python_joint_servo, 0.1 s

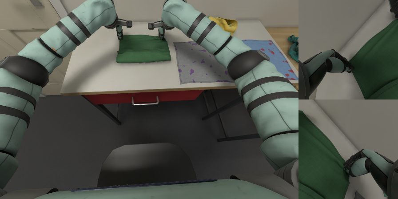R joints 81 34 -49 73 66 -89 76, 701 -99 862, 3 0 -100, 100 0 3, 0, tips 12 40 102, 18 45 105, 2 44 104. L joints 82 36 -49 76 69 -92 78, 694 103 875, 2 0 -100, -100 0 -2, 0, tips 11 -44 103, 18 -40 105, 3 -41 106. Torso joints 155. Base. Head -3 52. Camera 190 -4 1243, 41 -4 -91, -6 -100 1
right.servo_j([1.418, 0.596, -0.855, 1.269, 1.158, -1.558, 1.323])
right.gripper.move(0.000)
right.move_thumb(0.012, 0.040, 0.102)
right.move_index(0.018, 0.045, 0.105)
right.move_middle(0.002, 0.044, 0.104)
left.servo_j([1.426, 0.624, -0.851, 1.318, 1.198, -1.607, 1.358])
left.gripper.move(0.000)
left.move_thumb(0.011, -0.044, 0.103)
left.move_index(0.018, -0.040, 0.105)
left.move_middle(0.003, -0.041, 0.106)
torso.move(0.155)
base.move(0.000, 0.000, 0.000)
head.move(-0.058, 0.902)

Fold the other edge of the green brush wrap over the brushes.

right.servo_j([1.416, 0.593, -0.857, 1.265, 1.157, -1.555, 1.320])
right.move_thumb(0.018, 0.065, 0.086)
right.move_index(0.016, 0.023, 0.093)
right.move_middle(0.004, 0.035, 0.099)
left.servo_j([1.431, 0.621, -0.850, 1.306, 1.200, -1.604, 1.349])
left.move_thumb(0.013, -0.037, 0.103)
left.move_index(0.017, -0.044, 0.105)
left.move_middle(0.003, -0.046, 0.105)
